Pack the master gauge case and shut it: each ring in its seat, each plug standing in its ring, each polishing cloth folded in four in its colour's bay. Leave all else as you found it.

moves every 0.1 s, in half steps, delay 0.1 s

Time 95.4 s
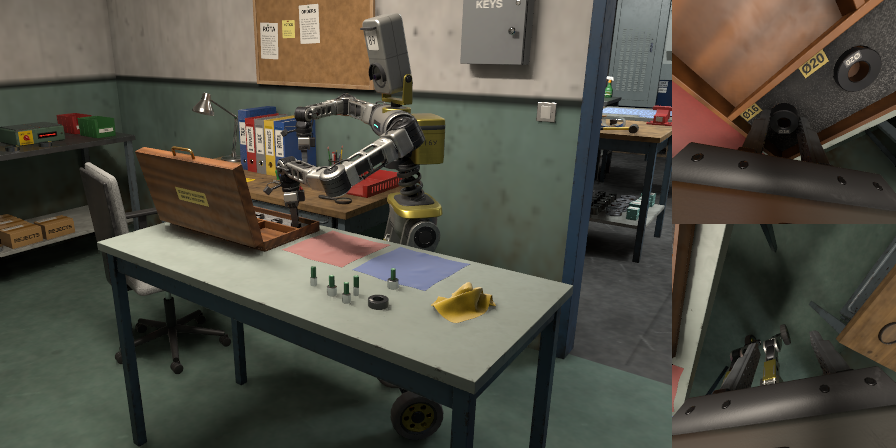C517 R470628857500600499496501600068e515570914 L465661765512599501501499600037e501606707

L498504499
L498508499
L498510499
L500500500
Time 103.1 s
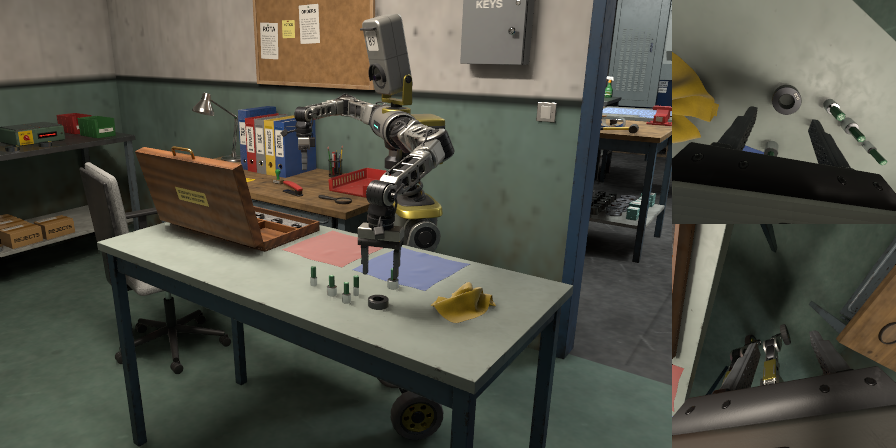C517 R470628857500600499496501600068e515571914 L531648609500600500406500535071e572573664

hold
L500502500
hold
hold
L497506500500498500500
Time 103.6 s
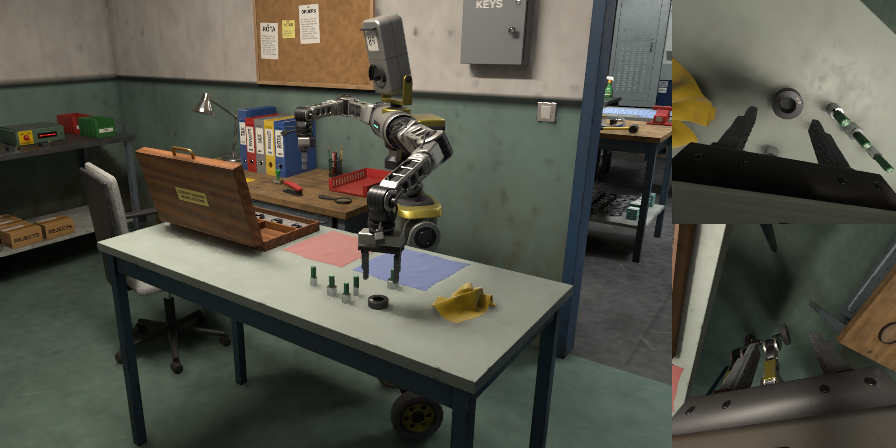C517 R470628857500600499496501600068e515571914 L531649608500600500406500535071e572573664

L494516500
L493530505
L493540508
L493544505
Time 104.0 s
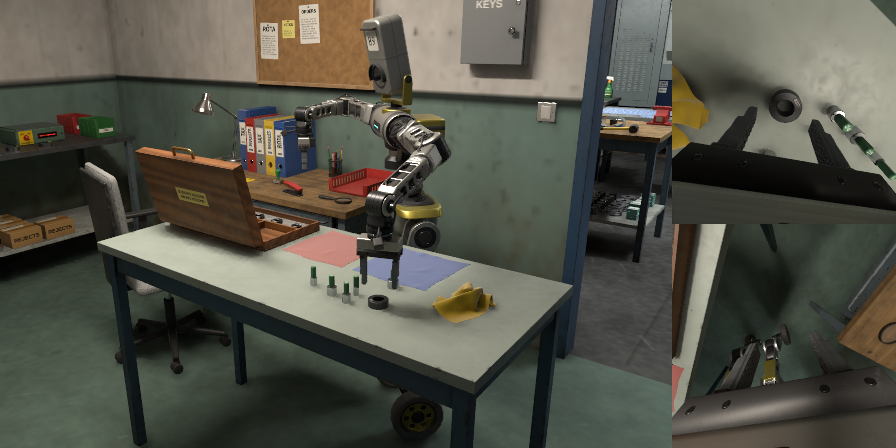C517 R470628857500600499496501600068e515571914 L529655609500600500406500534071e570575664

L494546500
L498540499
L502528501
L501514498
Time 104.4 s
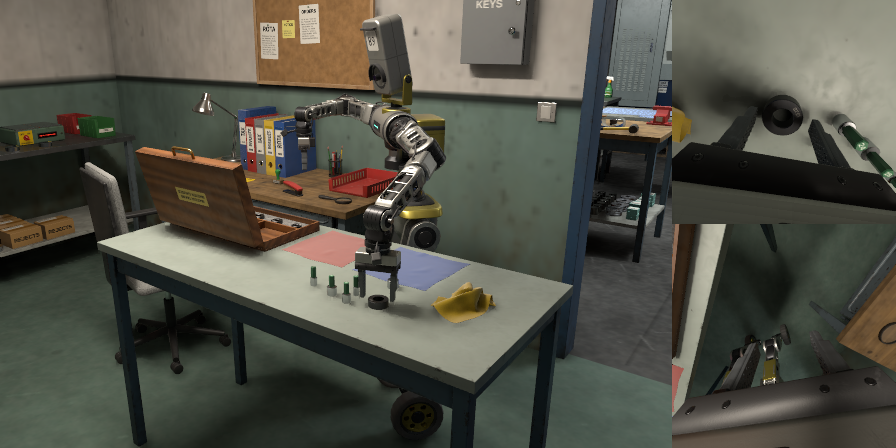C517 R470628857500600499496501600068e515571914 L529664609500600500406500534071e567579664

L500504500
hold
L500500500501500498487
L500500500
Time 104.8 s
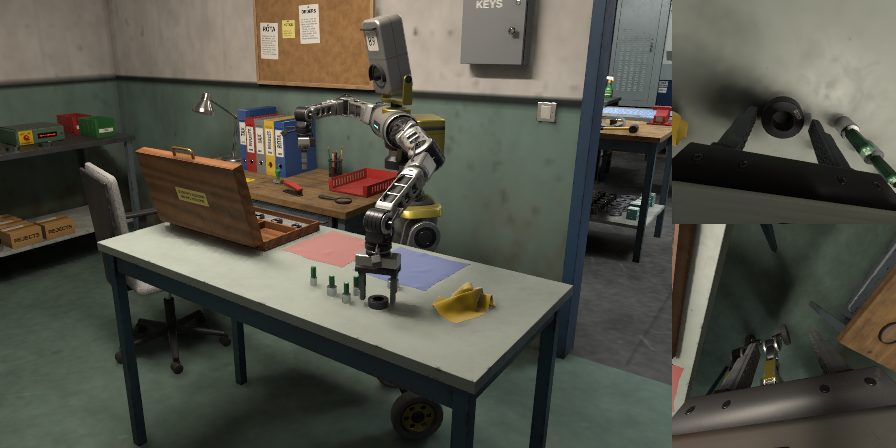C517 R470628857500600499496501600068e515571914 L529664609500600500406500534060e566580664

L500500500500500500500
hold
hold
L500500500500500500460
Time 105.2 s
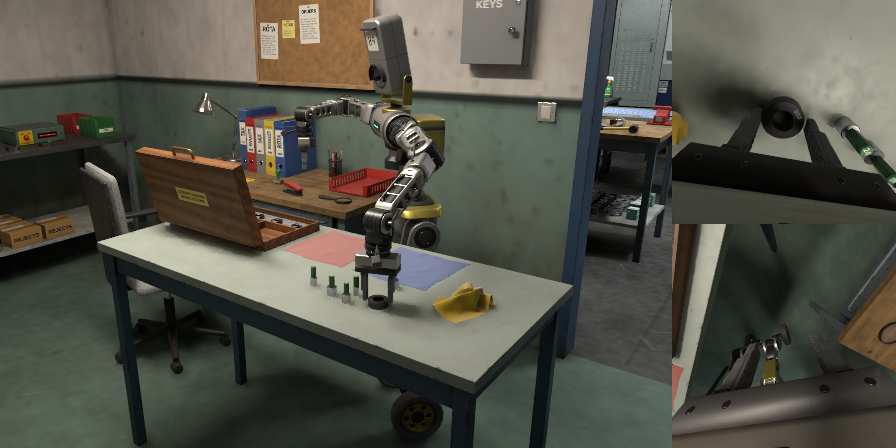C517 R470628857500600499496501600068e515571914 L529664609500600500406500534058e566580663

L500500500500500500460
L500500500500500500490
L500500500500500500490
L500500500500500500490
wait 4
L498480499
L498458499
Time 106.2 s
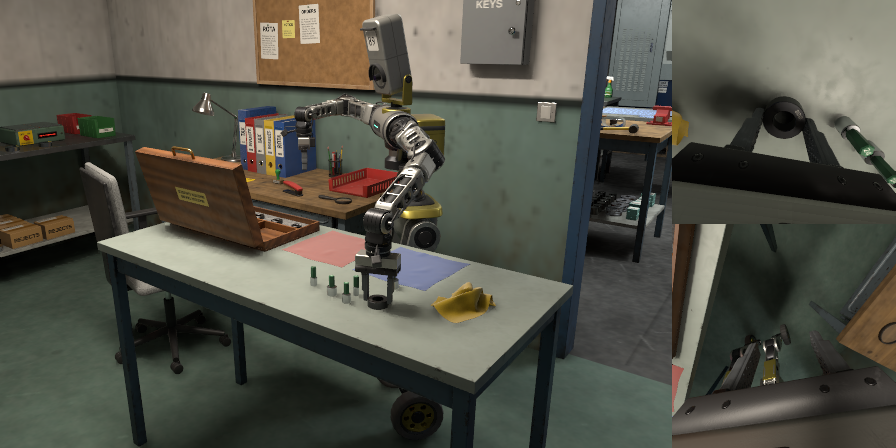C517 R470628857500600499496501600068e515571914 L529663609501600500406500535053e566579664

L500436500
L497426503
L495418512500502500500
L489418525502504501500
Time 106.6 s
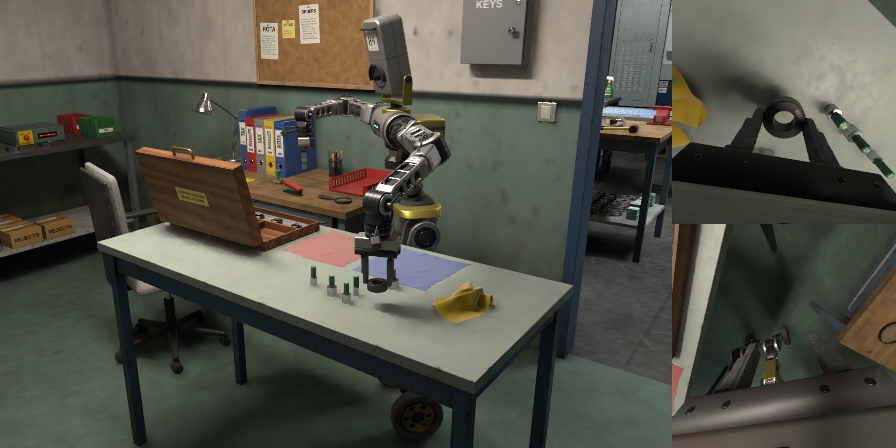C517 R470628857500600499496501600068e515571914 L528648610501600500406501535053e572573664

L478432544502508501500
L468452562500510500500
L464474572500512500500
L464488575502514501500e517494504
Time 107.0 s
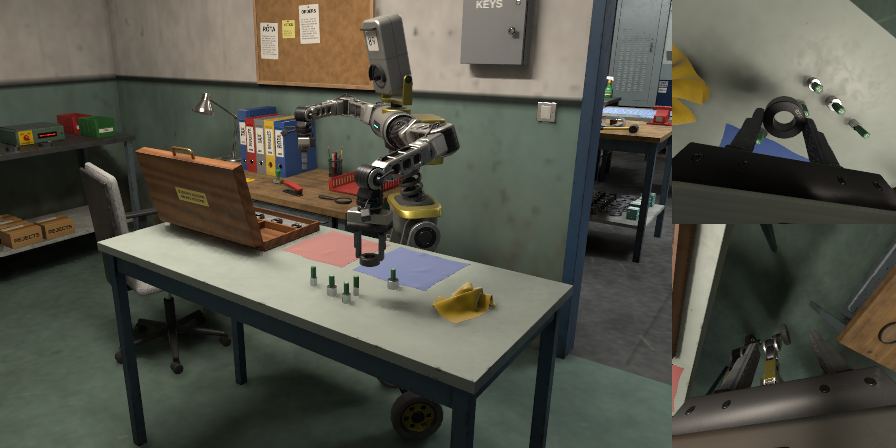C517 R470628857500600499496501600068e515571914 L522637623501600500409501542053e578567666

L463496574502514501500
L463498574500514500500
L462496575500514500500
L459496575502514501500
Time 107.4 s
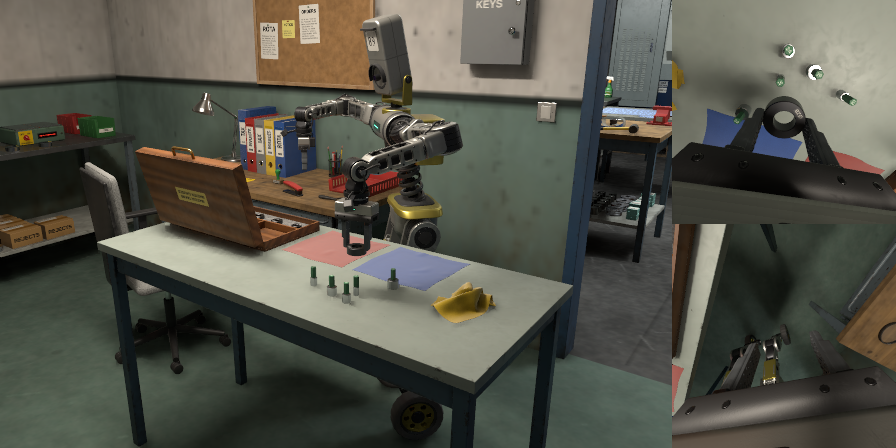C517 R470628857500600499496501600068e515571914 L514636639500600499414500551053e579567666

L457498574502514501500
L457500574501514498500
L457498577500514500500
L458498580500514500500
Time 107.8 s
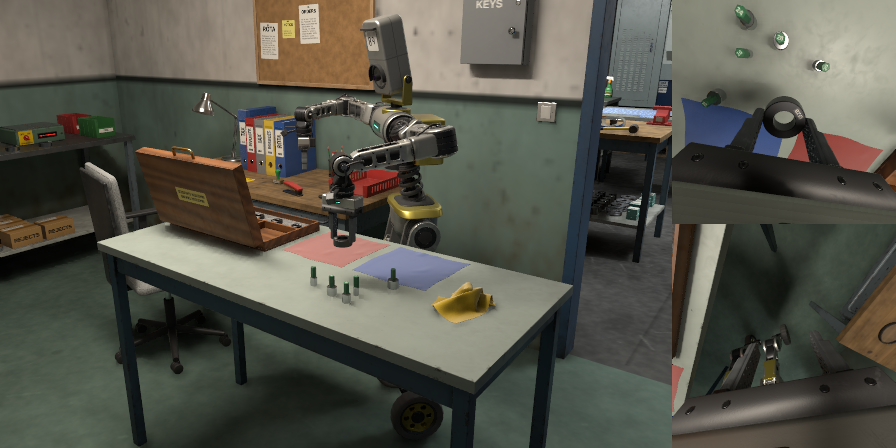C517 R470628857500600499496501600068e515571914 L504636656500600500420500560053e575570665

L460498579502514501500
L462498578502514501500
L463498576500514500500
L464498575500514500500
